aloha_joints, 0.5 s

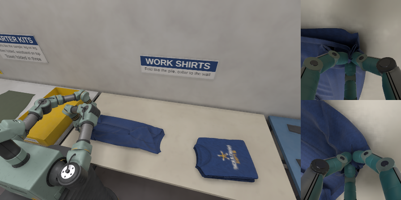R joints 96 -14 -115 71 -108 97 142, 467 94 47, 2 -24 -97, 0 97 -24, 4, tips 0 -7 148, 10 6 148, -11 4 147. L joints 90 16 -109 54 -88 77 41, 646 94 46, 2 -25 -97, 87 49 -10, 3, tips 0 8 146, 9 -7 145, -7 -5 148. Torso joints 328. Base. Camera -140 -652 1045, 72 22 -66, 25 -97 -4
[1.579, 0.271, -1.908, 0.934, -1.537, 1.347, 0.708, 0.02, 0.000, 0.008, 0.146, 0.009, -0.007, 0.145, -0.007, -0.005, 0.148, 1.679, -0.243, -2.000, 1.242, -1.887, 1.701, 2.476, 0.03, 0.000, -0.007, 0.148, 0.010, 0.006, 0.148, -0.011, 0.004, 0.147, 0.328, 0.000, 0.000, 0.000]

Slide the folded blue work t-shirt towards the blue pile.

[1.695, 0.222, -1.925, 1.103, -1.629, 1.294, 0.981, 0.05, 0.000, -0.008, 0.137, -0.008, 0.005, 0.133, 0.015, 0.009, 0.131, 1.797, -0.025, -1.933, 1.584, -1.932, 1.651, 2.624, 0.10, 0.000, 0.014, 0.135, -0.014, -0.009, 0.131, 0.012, -0.007, 0.132, 0.328, 0.000, 0.000, -0.001]
